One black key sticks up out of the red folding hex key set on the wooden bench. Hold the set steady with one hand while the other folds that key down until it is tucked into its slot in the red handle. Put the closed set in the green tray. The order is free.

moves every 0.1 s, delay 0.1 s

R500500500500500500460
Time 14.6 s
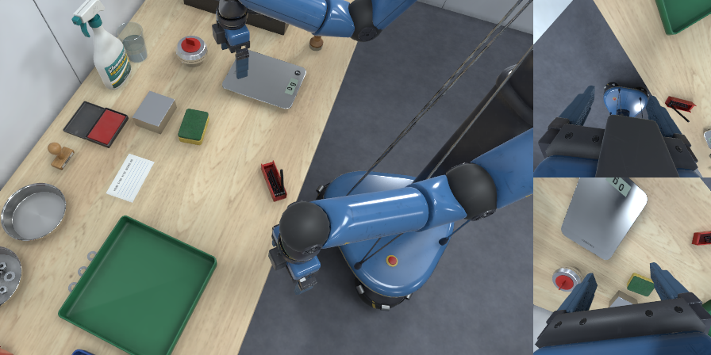C564 R490703431500600500539500408094e566668434 L521703299500600500460500592094e597659321

R500499496500501500460 L500500501500501500500
R500499491499503500460 L500499503501503501500
R500498481498507500500 L501499507503507501500
R501497469497510501460 L501499510504511502500
R501496460496513500460 L501499513505514503500
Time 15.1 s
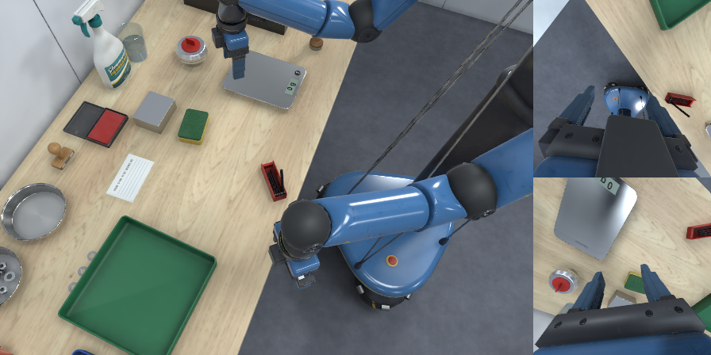C564 R490703423499600498530498405050e566668432 L521703302498600503470496595094e597660321

R501495455495515499460 L501500515506516503500
R500493454494516499465 L501501515506516503500
R500494454494517499500 L500501515506516504500
R499495454494517498500 L500501516506516505500
R498494454494516497500 L501502517506516505500
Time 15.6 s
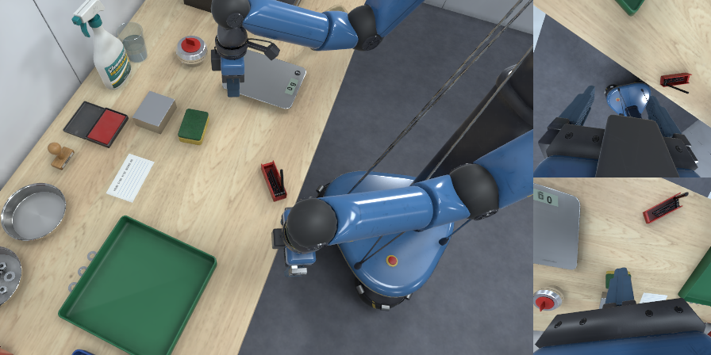C564 R490700400499599489503489401000e564667426 L521703310495599514498486599094e599661322

R498493455495516496500 L502502517505516505500
R499492455495516496500 L501502517505516505500
R501493456495515495500 L500503517506516506500
R501494457495515495500 L500505516506516507500
R501494457495516494500 L501505516506515507500
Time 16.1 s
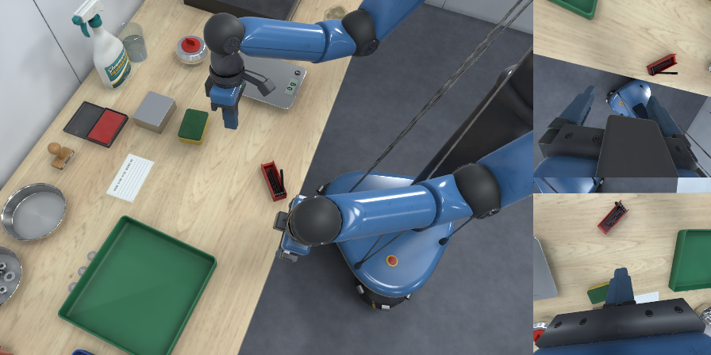C564 R490697375503598480472482406000e560662417 L521705319490596527530477592094e602663323

R501495457495516494500 L502504517506515507500
R500495460496514494500 L501505518505515508500
R500495464497513494500 L501506518505515508500
R501496472498510495500 L501506518506514508500
R502497481498506496500 L501507518506514509500
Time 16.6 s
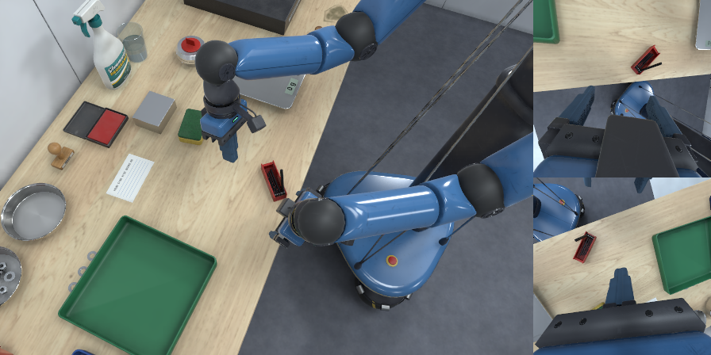C564 R490694353508596472445481419000e555656407 L522708328487591540559475577094e606666325

R501498490499504498500 L501509518505514510500
L501509518505514510500
R500499500 L501509518505513510500
L501510518505513511500
L501512518505513511500
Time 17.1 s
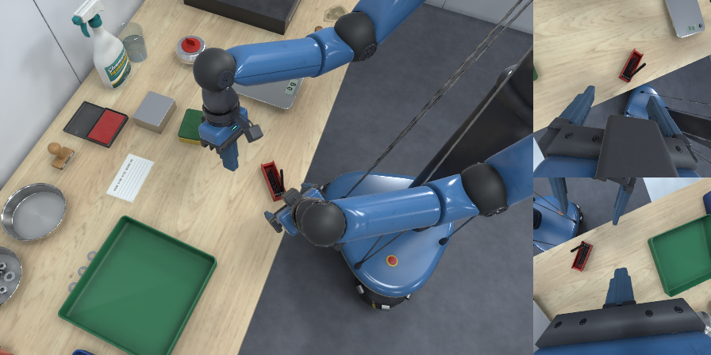C564 R490693350509595471441482421000e554654405 L522713339482583553581482556094e609668326

L501513518505512512500
L501513518505511512500
L501513517504510511500
L500510514503508509500
L500506509502505506500
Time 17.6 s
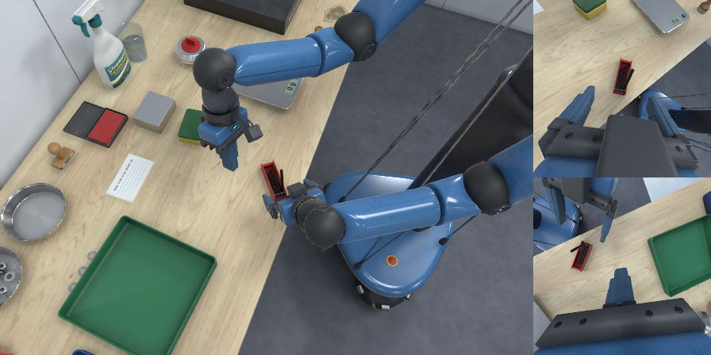C564 R490693350509595471441481421000e554654405 L522721348478574563593497535094e612670328

L500503504501502503500
hold
hold
L501500500500500500472
L500505501
L500512502
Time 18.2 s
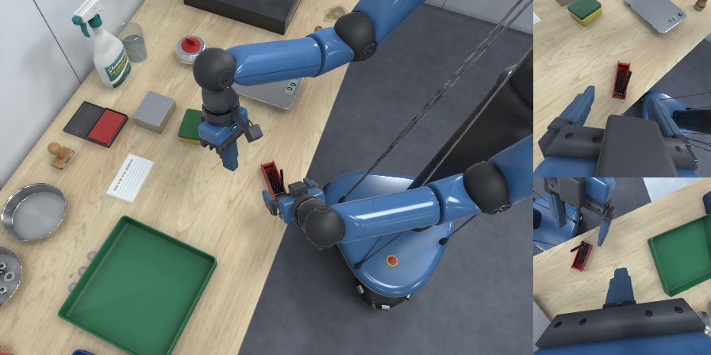C564 R490693350509595471441481421000e554654405 L522722350477572565595501532094e613670328

L499523505500501500500
L497532507
L496533510
L496529512
L496520511
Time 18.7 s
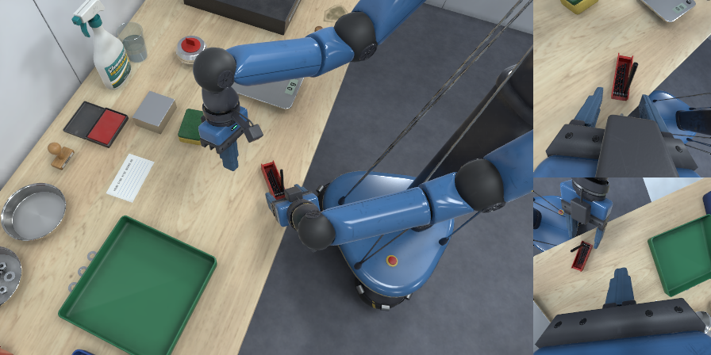C564 R490693350509595471441481421000e554654405 L521735353478572566595500531066e608668328

L497512507
L499506504
L500501501
hold
L501500499500500500460
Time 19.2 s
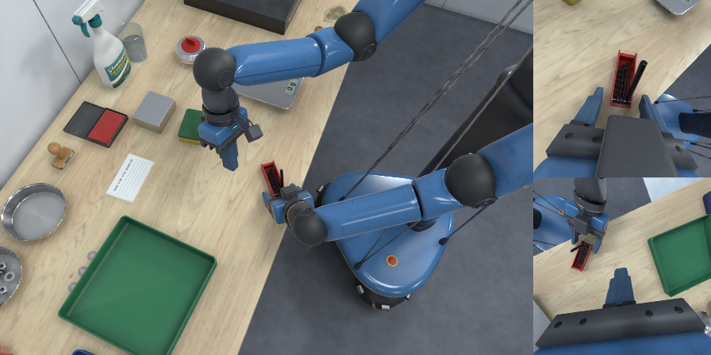C564 R490693350509595471441481421000e554654405 L519742357478572566595501531066e604665329

L500500500500500500460
L500499500500500500460
L500499500
hold
L500500500500500500460
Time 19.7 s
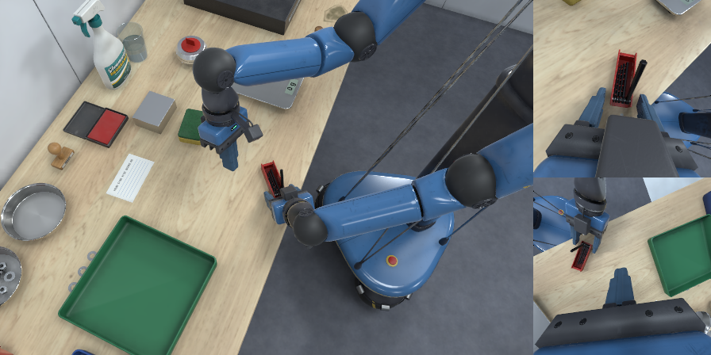C564 R490693350509595471441482421000e554654405 L520742357478572566595501531050e604665329

L500500500500500500463
hold
hold
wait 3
R502499496499501499500 L500493500
R505498491499503498500 L500485500
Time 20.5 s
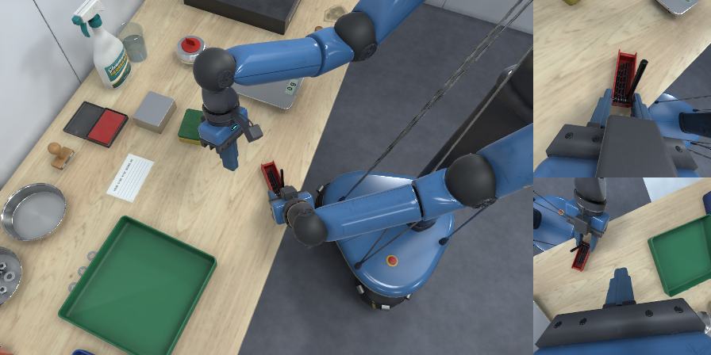C564 R490693349509595471441481422000e554654405 L520742357478572566595500531036e604665329

R508496483500505497500 L497472497500499500500
R510495477500508496500 L493463492500497501500
R512495473499509495500 L483463482500492503500
R512496474499508495500 L473469473500487504500
R508496480500506496500 L468476467500485505500
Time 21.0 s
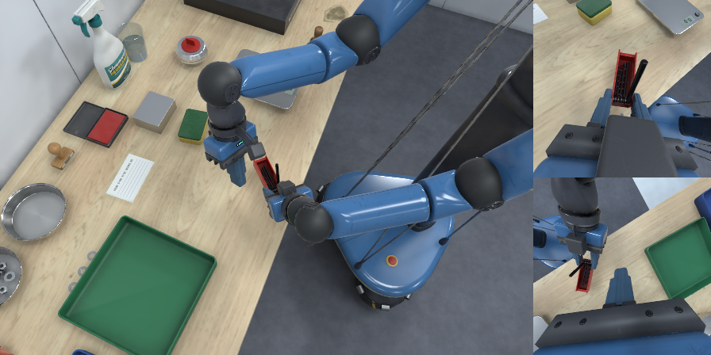C564 R495692338512594468430486430000e554652400 L514726351470572562592503540036e608668329

R504497488500504497500 L467482464499484505500
R503499495 L467485465499484505500
L471485469499486505500
L480489478500490504500
L489493487500494503500
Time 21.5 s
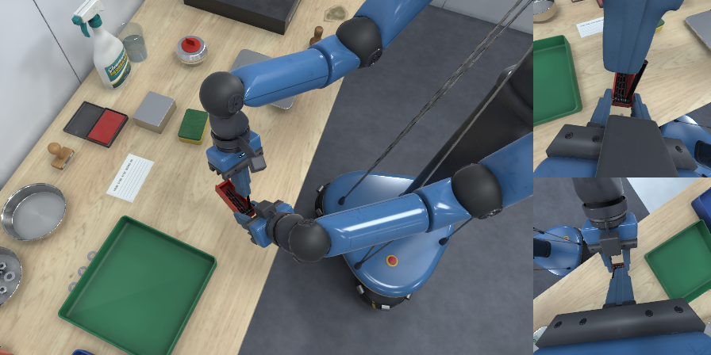C564 R497691333514594468426488433000e554650397 L497716332448570550576511563036e604665324

L496496494
R500499500 L499498498
hold
hold
R502505498
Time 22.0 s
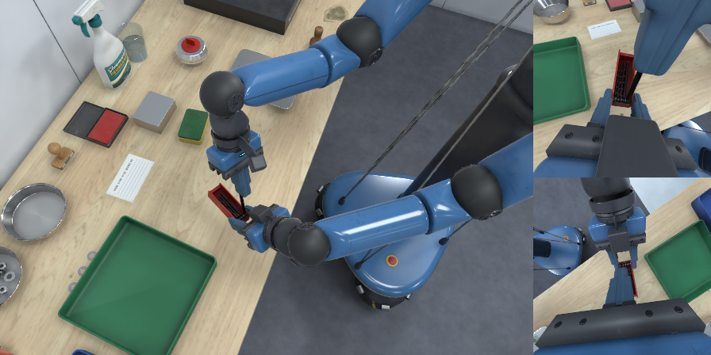C564 R497691334514594468426488433000e554650397 L495716330446569548574513566036e603664323

R504512497499500500500
R502517498
R498519501
R492518507500500500500
R487517512 L500499500
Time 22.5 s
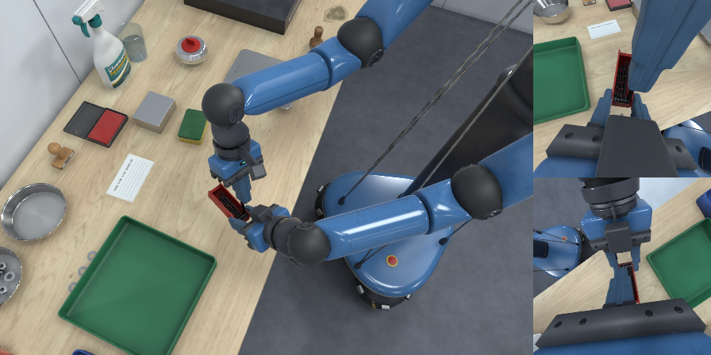C564 R496700334515593467426488433000e554650398 L495716330446569548574513566036e603664323

R486520510
R489523505
R493520502
R497516500
R499512500
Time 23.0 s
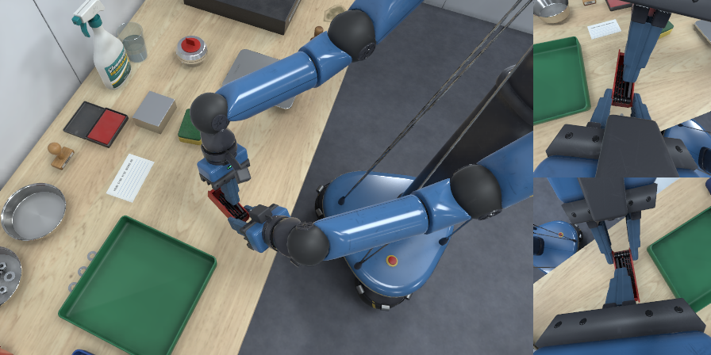C564 R491710337515593467426488433000e550647399 L495716330446569548574513566036e603664323

R500508500
R500504500
R500502500 L500498501501500501500
hold
hold
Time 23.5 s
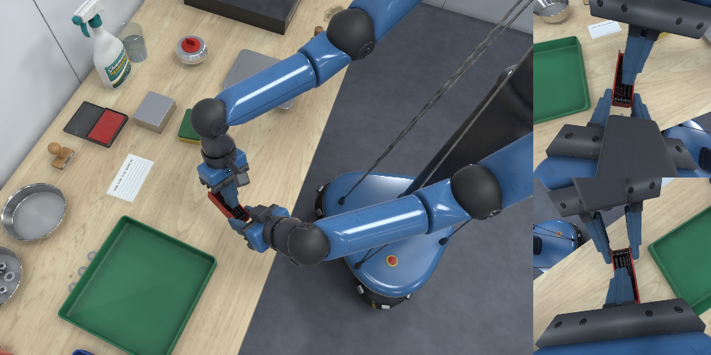C564 R490713337515593467426488433000e549646398 L495716330446569547574513566036e603664323

R499494502
R496485505 L500497500
R491471507 L497495497500498500500
R486460508 L492491494500496499500
R483453508 L484482489501493497500
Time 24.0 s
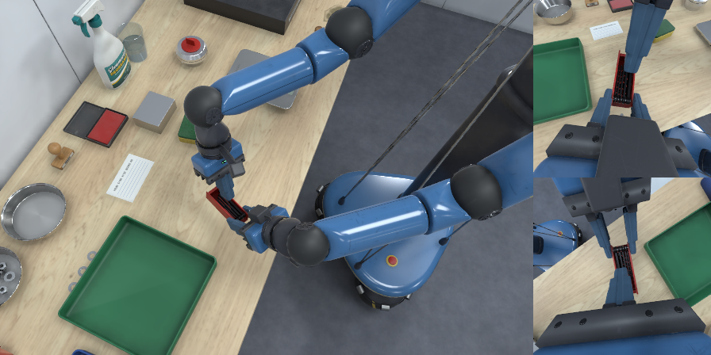C564 R486701339514593467426488433000e547644399 L493713329444569546572512568036e602663323

R481450507 L477474484501490496500
R481449506 L473468481500488497500
R481448506 L471465481501487497500
R483448507 L470463482501486497500
R485450507 L471463482501486498500
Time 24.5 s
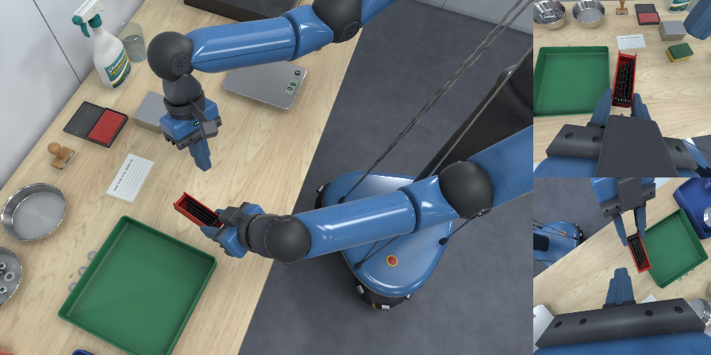C564 R477676342514593467426488433000e540635399 L480699320441572536558507582036e593656320

R487453506 L471462481502486499500
R488457506 L470461480502486499500
R491468504 L470461479502486500500
R494481503 L471461479502486500500
R497492501 L473465480502487501500
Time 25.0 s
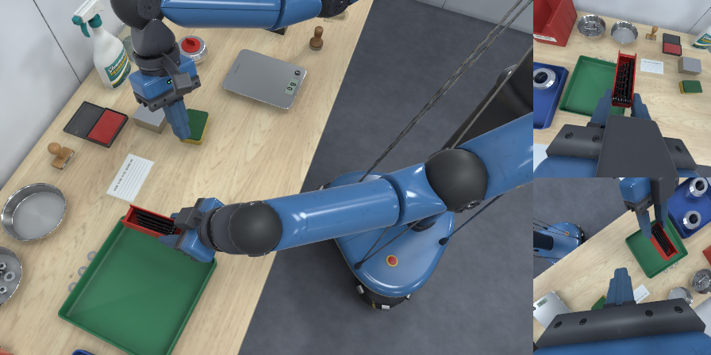C564 R470654345515593467426488433000e532620398 L463678308435573521534502594036e580640317

L476469483502488501500
L484478488501492501500
L491485493500495501500
L496493497
hold
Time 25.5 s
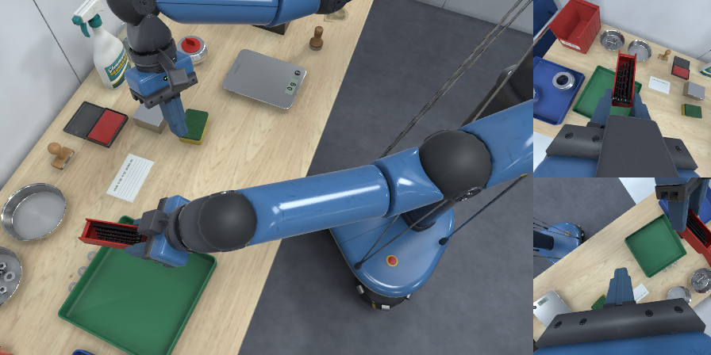C564 R469653345515593467426488433000e531618398 L453666301432572512518500598036e571624315

hold
hold
R500501501 L501501501
R501505501e500505500 L501505501e501508500
R501509500e500510500 L501509500e500512500
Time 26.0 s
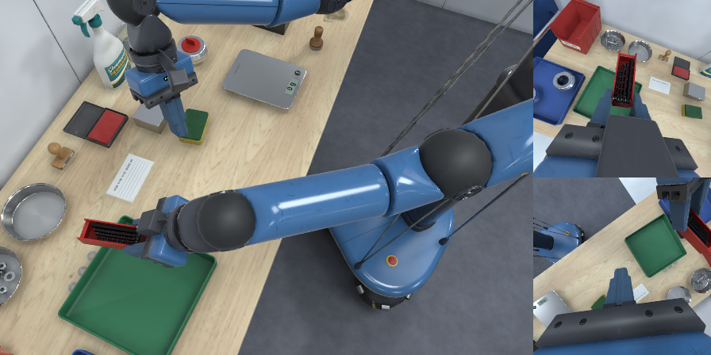C564 R469654345515593467426488433000e531618398 L453667301432572512518500598036e571623315

R501513500e499514500 L500513500e500516500
R500516500e499517500 L500516500e500519500
R500521500e500520500 L500520500e500521500
R500524500e500521500 L500523500e500521500
R501524500e500522500 L500523500e500521500
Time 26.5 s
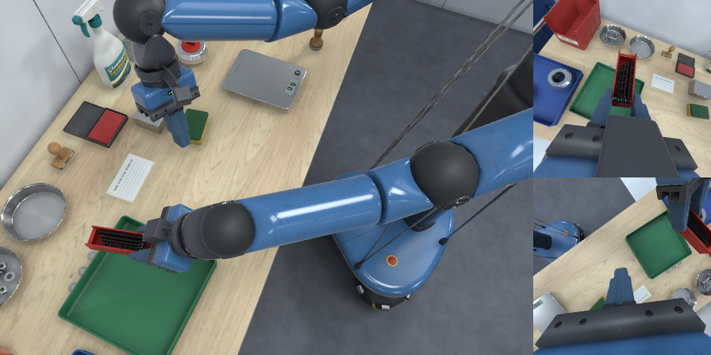C564 R469664345515593467426488433000e531626398 L453676301432572512518500598036e571631315

R501522501e500521500 L501520500e500522500
R501520501e500520500 L501518500e501521500
R501519501e500519500 L501518500e500520500
R501518500e500519500 L500518500e500520500
R501518500e500520500 L500518500e500521500
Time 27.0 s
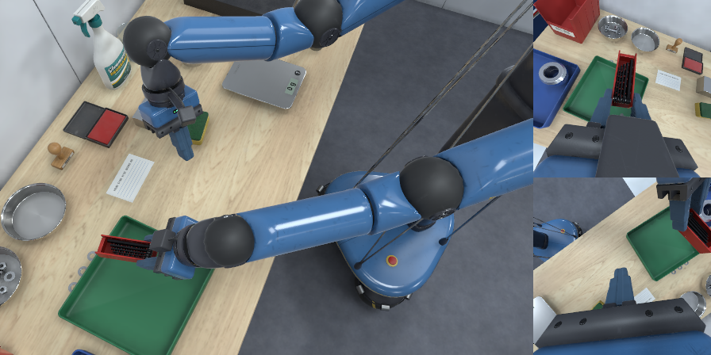C564 R469676345515593467426488433000e532638399 L453688301432572512518500598036e571642315

R501520500e500520500 L500519501e500522500
R501520500e500520500 L501519501e501522500
R501518500e500518500 L501518500e500520500
R501517500e500518500 L500517500e500519500
R501519501e500519500 L500518500e500520500
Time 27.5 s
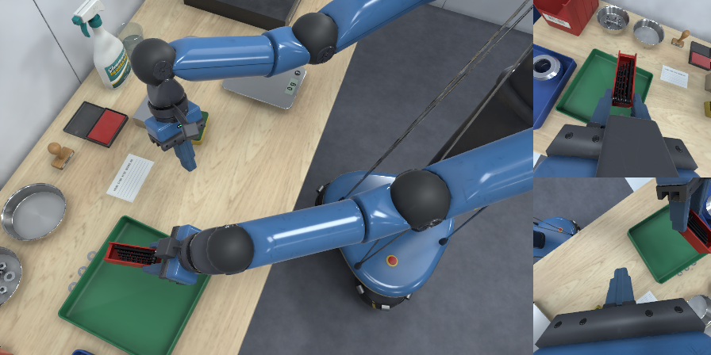C564 R469687345515593467426488433000e532649399 L453700301432572512518500598036e571653315

R501520501e500520500 L501519500e500521500
R500519500e500519500 L501518500e501520500
R500516500e499517500 L500516500e500520500
R501517500e499519500 L500517500e500521500
R501520501e500521500 L501519500e500522500
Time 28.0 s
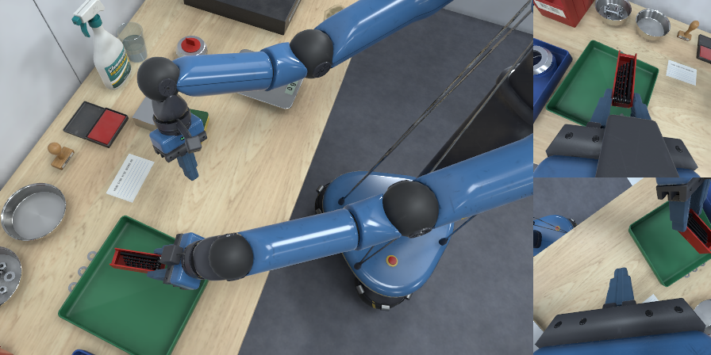C564 R469697345515593467426488433000e532660399 L453710301432572512518500598036e571664315

R501520500e500520500 L501518500e501521500
R500519500e500519500 L500518500e500520500
R501520500e500520500 L500519501e500521500
R501519501e500520500 L500519501e500521500
R501518501e500519500 L500518500e500521500
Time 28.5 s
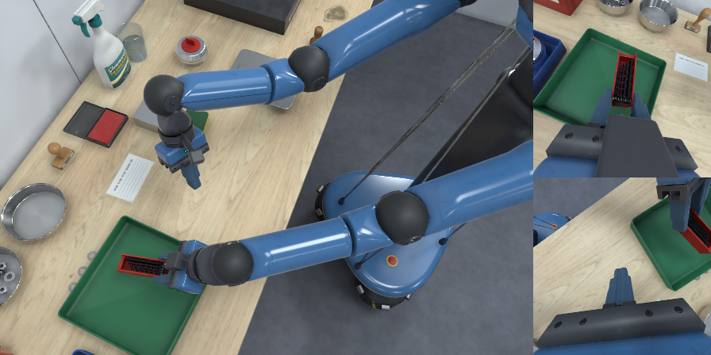C564 R470710345515593467426488433000e532673399 L453722301432572512518500598036e571677315

R500519500e500519500 L501518500e500521500
R500519500e500519500 L501518500e501521500
R501518500e500519500 L500518500e500520500
R501519500e500520500 L500519500e500521500
R501519500e500520500 L500518500e500522500
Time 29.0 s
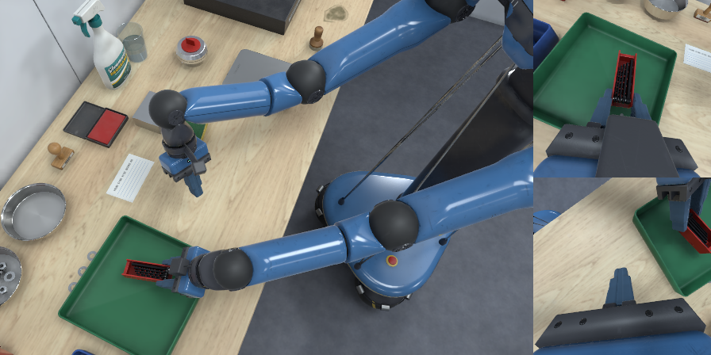C564 R469720345515593467426488433000e532682399 L453732301432572512518500598036e571686315

R500517500e499519500 L501516500e501522500
R500514500e499517500 L501513500e501521500
R501510501e499513500 L500510500e500516500
R501505501 L500506501e500508500
hold
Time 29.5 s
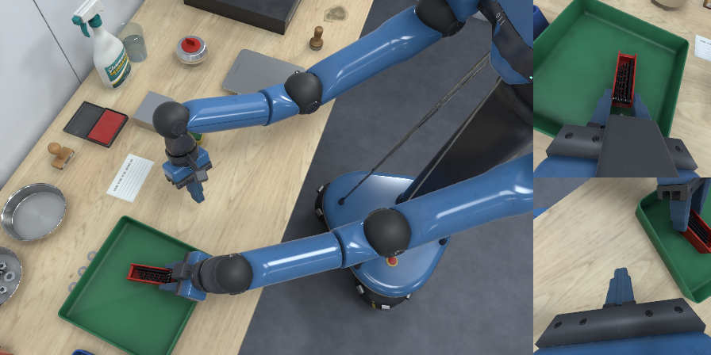C564 R469728345515593467426488433000e531692398 L453740301431572512518500598036e571697315

R501500500
hold
L501500500
hold
L501500500500500500516
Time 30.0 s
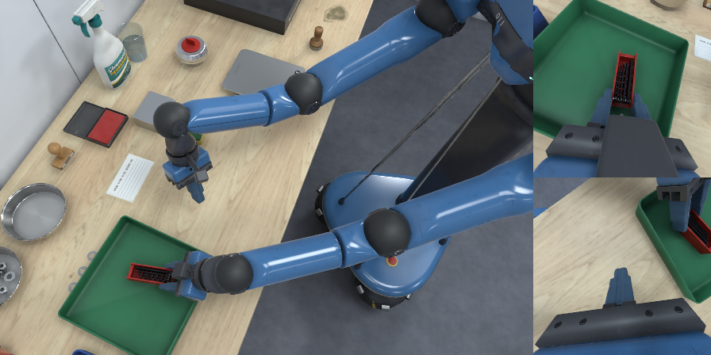C564 R470728345515593467426488433000e531692398 L453740301431572512518500598036e571698315

hold
hold
hold
L500500500
hold
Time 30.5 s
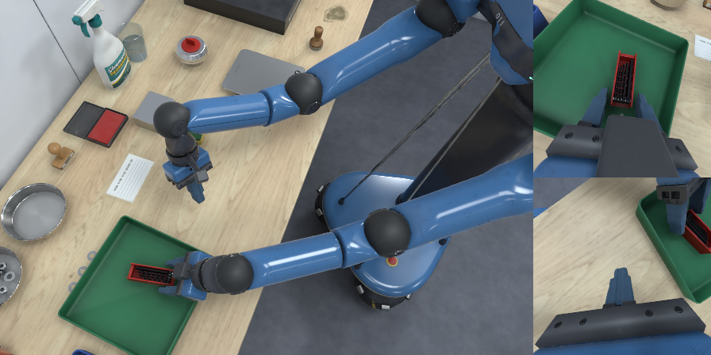C564 R470728345515593467426488433000e531692398 L453740301431572512518500598052e571698315

R500500500500500500540 L500499500
R500500500500500500540 L501494500
R500499500500500500540 L503486500500500500540
R501499500500500500540 L506474499500500500540
R501500501500500500540 L508465498500500500540
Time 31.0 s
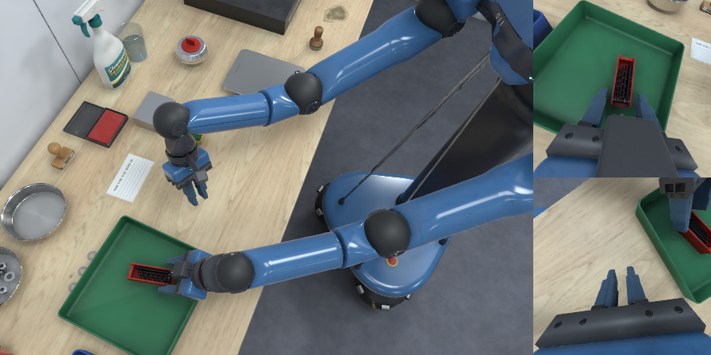C564 R469728345515593467426488433026e531692398 L454736301431572512518500598052e571699315

R501500501500500500540 L510462498500500500540
R500499500500500500540 L511465498500500500536
R500500500500500500532 L509475499
R500500500 L506486499
hold
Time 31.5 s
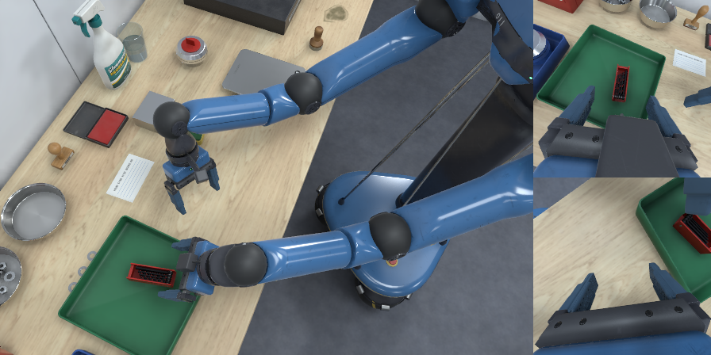C564 R470728345515593467426488433094e531692398 L459719300431572512518501598093e572701314

L500499500
hold
hold
hold
hold
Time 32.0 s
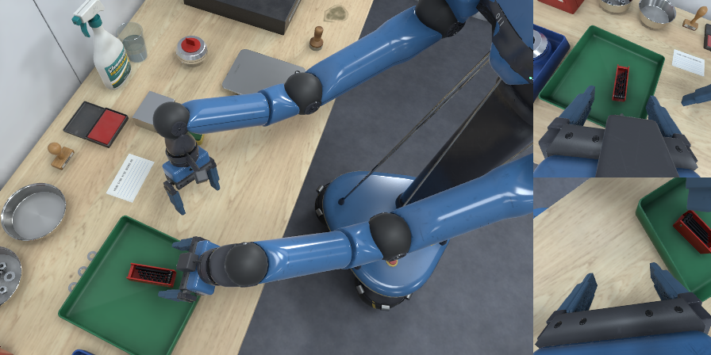C564 R470728345515593467426488433094e531692398 L459718300431572512518501598093e572701314

hold
hold
hold
hold
hold
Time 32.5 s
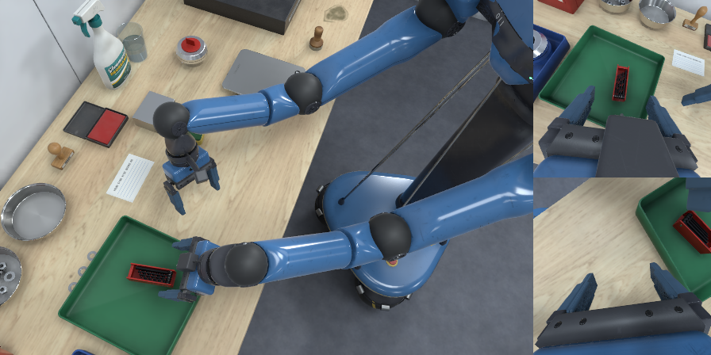C564 R469728345515593467426488433094e531692398 L459718300431572512518501598093e572701314

done
